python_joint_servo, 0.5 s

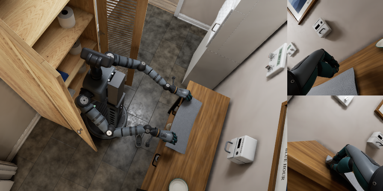R joints -67 28 -110 45 21 -19 -93, -632 -276 842, -71 -5 -71, -71 -5 71, 2, tips 15 35 126, 21 53 126, 4 51 127, -13 47 122, -27 49 109. L joints -66 21 -125 61 -4 -30 -53, -624 149 917, -70 -7 -71, 71 7 -70, 0, tips 15 -42 123, 22 -51 126, 4 -49 125, -13 -51 122, -28 -52 109. Torso joints 602. Camera -346 549 2402, 4 -39 -92, -91 -39 13
right.servo_j([-1.164, 0.486, -1.927, 0.790, 0.363, -0.331, -1.615])
right.gripper.move(0.002)
right.move_thumb(0.015, 0.035, 0.126)
right.move_index(0.021, 0.053, 0.126)
right.move_middle(0.004, 0.051, 0.127)
right.move_ring(-0.013, 0.047, 0.122)
right.move_little(-0.027, 0.049, 0.109)
left.servo_j([-1.160, 0.371, -2.181, 1.066, -0.071, -0.531, -0.930])
left.gripper.move(0.000)
left.move_thumb(0.015, -0.042, 0.123)
left.move_index(0.022, -0.051, 0.126)
left.move_middle(0.004, -0.049, 0.125)
left.move_ring(-0.013, -0.051, 0.122)
left.move_little(-0.028, -0.052, 0.109)
torso.move(0.602)

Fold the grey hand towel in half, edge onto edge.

right.servo_j([-1.162, 0.491, -1.927, 0.799, 0.362, -0.335, -1.614])
right.gripper.move(0.000)
right.move_thumb(0.017, 0.059, 0.117)
right.move_index(0.020, 0.040, 0.121)
right.move_middle(0.005, 0.044, 0.123)
left.servo_j([-1.159, 0.372, -2.181, 1.070, -0.071, -0.533, -0.931])
left.move_thumb(0.015, -0.045, 0.122)
left.move_index(0.021, -0.049, 0.125)
left.move_middle(0.004, -0.049, 0.124)
